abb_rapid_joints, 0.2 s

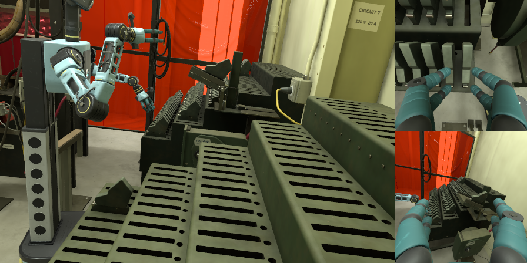R joints 37 46 13 136 95 -69 81, 402 -148 696, 56 83 -7, 82 -53 24, 112, tips 19 -66 131, 19 66 131, -19 66 131, -19 -66 131. L joints -30 63 16 106 66 -46 84, 460 443 214, 57 -12 -82, -21 -98 0, 35, tips 19 26 131, 19 -26 131, -19 -26 131, -19 26 131. Torso joints 762. Base. Camera 368 -1583 742, 20 93 -31, 98 -18 11
T_ROB_R: MoveAbsJ [36.7,45.6,13.3,136.3,94.9,-68.5,81.4], vmax, fine, tool0;
T_ROB_R: g_MoveTo 111.7;
T_ROB_R: Set_thumb [18.6,-65.9,131.2];
T_ROB_R: Set_index [18.6,65.7,131.2];
T_ROB_R: Set_middle [-18.6,65.7,131.2];
T_ROB_R: Set_ring [-18.6,-65.7,131.2];
T_ROB_L: MoveAbsJ [-30.2,63.0,16.0,106.4,66.2,-46.1,83.9], vmax, fine, tool0;
T_ROB_L: g_MoveTo 35.3;
T_ROB_L: Set_thumb [18.9,25.8,131.4];
T_ROB_L: Set_index [18.6,-25.7,131.1];
T_ROB_L: Set_middle [-18.6,-25.9,131.0];
T_ROB_L: Set_ring [-18.6,25.5,130.9];
Set_torso [762.4];
Set_base [0.0,0.0,0.0];

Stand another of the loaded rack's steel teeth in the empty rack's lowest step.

T_ROB_R: MoveAbsJ [36.6,45.6,13.4,136.2,94.9,-68.6,81.3], vmax, fine, tool0;
T_ROB_L: MoveAbsJ [-25.8,63.4,10.6,104.9,64.7,-45.1,85.3], vmax, fine, tool0;
T_ROB_L: Set_thumb [19.0,25.8,131.4];
T_ROB_L: Set_index [18.6,-25.4,131.1];
T_ROB_L: Set_middle [-18.6,-25.3,131.0];
T_ROB_L: Set_ring [-18.6,25.5,130.8];
